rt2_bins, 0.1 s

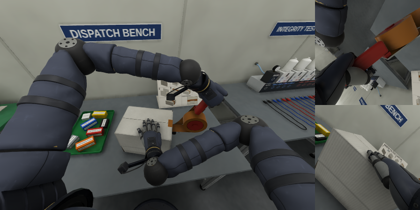R 378 140 924, 36 16 -92, 83 38 39, 30, tips 56 104 75, 28 144 96, 5 154 101, -16 145 97, -40 122 85. L 553 -100 1136, 88 -26 -40, 45 74 51, 0, tips 36 -62 103, 20 -35 73, 5 -34 71, -8 -30 67, -21 -29 64. Base. Head 16 42. Camera 129 21 1413, 72 21 -67, 28 -96 0

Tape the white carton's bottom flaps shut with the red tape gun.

0 128 128 128 128 128 128 215 128 128 128 127 128 128 128 128 128 128 128 128 128 128 128 128 128 128 128 128 128 255 128 128 128 128 128 128 128 128 128 128 128 128 128 128 128 128 128 128 128 128
